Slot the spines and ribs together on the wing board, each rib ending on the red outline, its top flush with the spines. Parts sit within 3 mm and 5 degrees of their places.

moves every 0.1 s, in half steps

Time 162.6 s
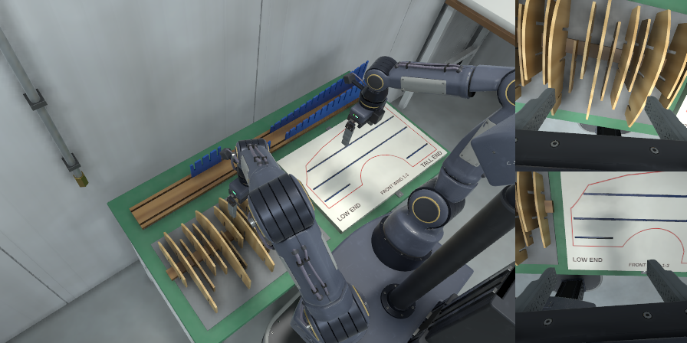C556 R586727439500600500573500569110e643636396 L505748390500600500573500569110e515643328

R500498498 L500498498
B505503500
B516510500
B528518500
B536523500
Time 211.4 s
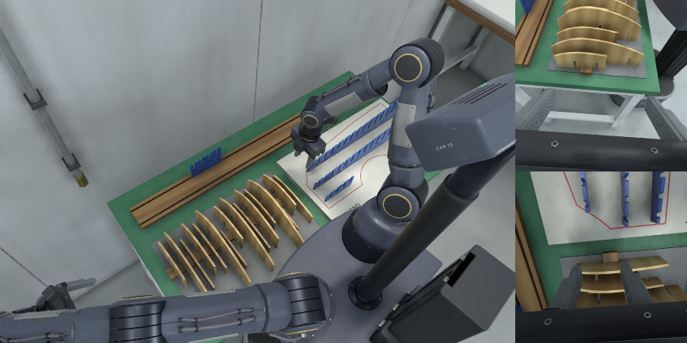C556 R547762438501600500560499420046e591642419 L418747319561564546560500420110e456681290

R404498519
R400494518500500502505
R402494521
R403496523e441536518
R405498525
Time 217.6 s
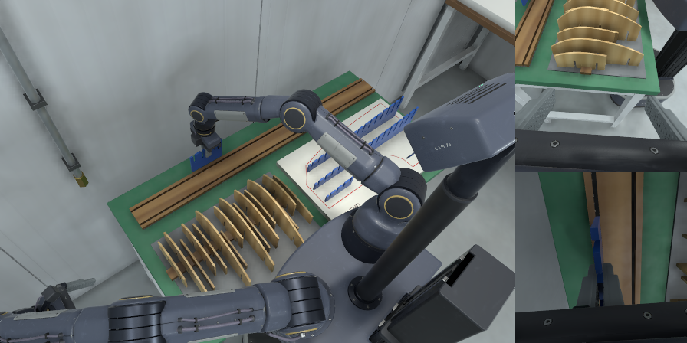C556 R471776454500600500560500420005e538690425 L418747319561564546560500420110e456681290

R537434508
R555438509
R575444511
R589448514
R591452515
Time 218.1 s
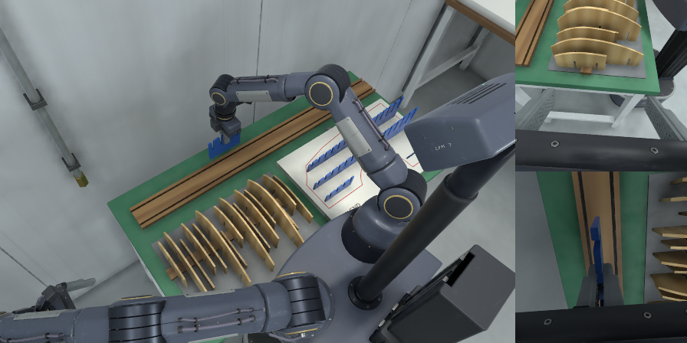C556 R488761457500600501560501420005e551670427 L418747319561564546560500420110e456681290

R589454514
R591456515
R595460514
R597468514
R601472515
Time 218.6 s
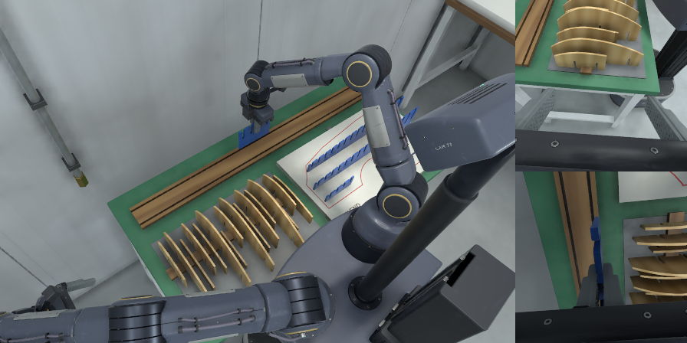C556 R513751461500600501560500420005e571654427 L418747319561564546560500420110e456681290

R601480515
R599488514
R600496512
R602498509e568480496
R604498509
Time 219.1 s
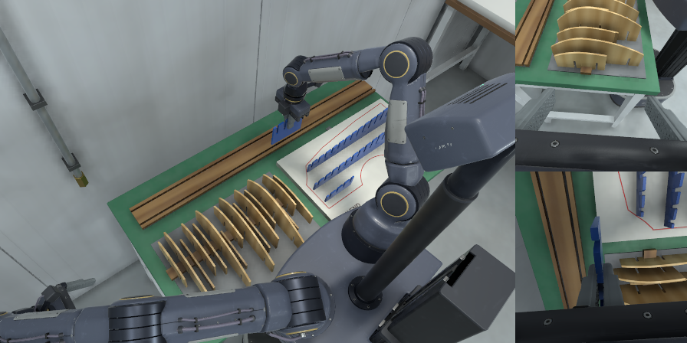C556 R540749464500600500560500420005e590646425 L418747319561564546560500420110e456681290

R604498509
R606498512
R605498514
R605496514
R602494511
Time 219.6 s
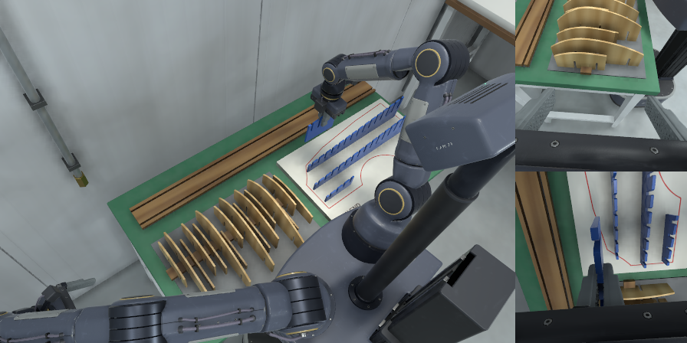C556 R569748467500600500560500420005e607642420 L419747319561564546560500420110e456681290

R602494511
R602496511
R606496512
R610494510
R606496510
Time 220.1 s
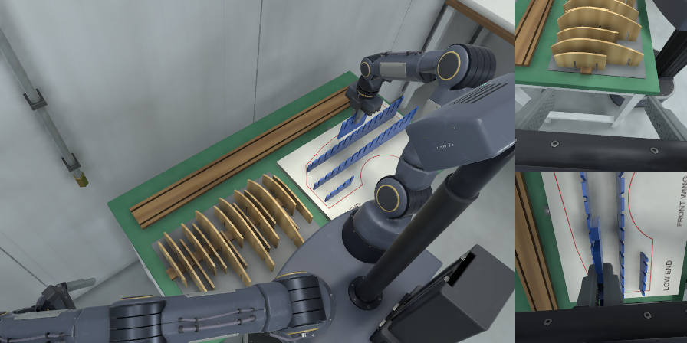C556 R597747470500600500560500420005e617639413 L419747319561564546560500420110e456681290

R604498511
R599500514
R601498517
R601498515
R602500513
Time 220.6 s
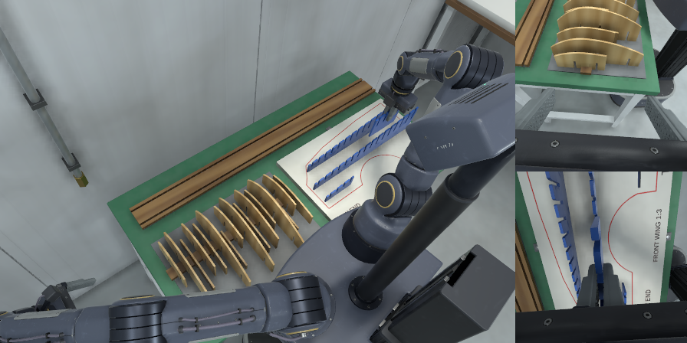C556 R624747474500600500560500420005e621640412 L419747319561564546560500420110e456681291

R602498511
R604494509
R600494510
R597494514
R596496512
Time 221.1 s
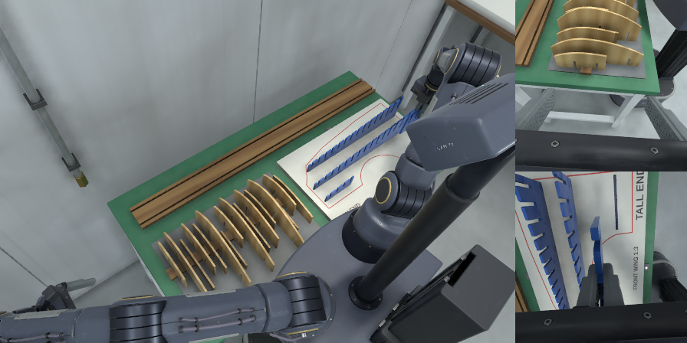C556 R651746477500600500560500420005e624643417 L419747319561564546560500420110e456681291

R594500509
R580514508
R562530507
R540556504
R524578501
